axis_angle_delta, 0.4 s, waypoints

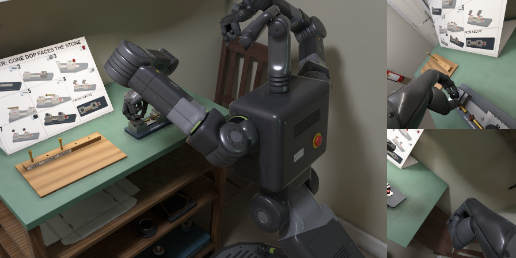R 431 -235 253, 0 0 -100, 100 0 0, 0, tips 22 44 80, 18 48 125, 6 44 75, -10 40 66, -22 38 59. L 501 167 73, -1 0 -100, -45 -90 0, 17, tips 15 -29 124, 24 -62 125, 6 -61 125, -10 -41 57, -21 -41 53. Camera -457 897 810, 57 -61 -55, -72 -69 2

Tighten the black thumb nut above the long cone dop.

right position: 0.0 0.1 0.0; thumb: 0.0 0.0 0.0; index: 0.0 0.1 0.0; middle: 0.0 -0.1 0.0; ring: 0.0 0.0 0.1; little: 0.0 0.0 0.0
left position: -0.1 0.1 0.0; rotation: -0.01 0.00 -1.00 49.6; gripper: 0.3; thumb: 0.0 -1.4 -0.4; index: -0.1 0.7 -0.2; middle: 0.0 0.5 -0.2; ring: -0.1 -0.1 -0.1; little: 0.0 -0.1 -0.2
